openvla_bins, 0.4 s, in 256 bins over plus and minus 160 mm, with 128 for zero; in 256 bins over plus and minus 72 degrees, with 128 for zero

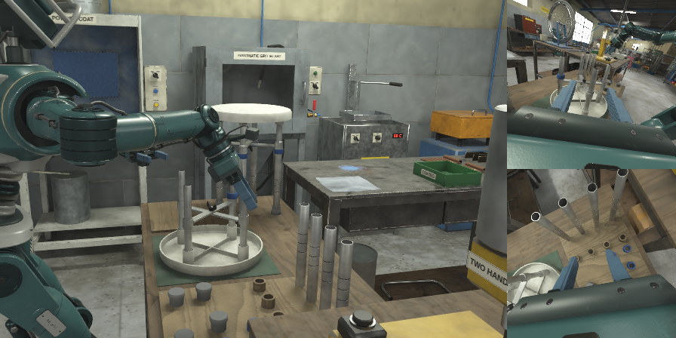R -6 70 1028, 51 83 24, 4 25 -97, 51. L -331 -38 1553, 68 20 -70, -73 16 -67, 56. Base. Camera 607, 2 -97 -25

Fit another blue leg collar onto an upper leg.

133 166 97 128 135 130 119 128 128 128 128 128 128 129 128 128 128
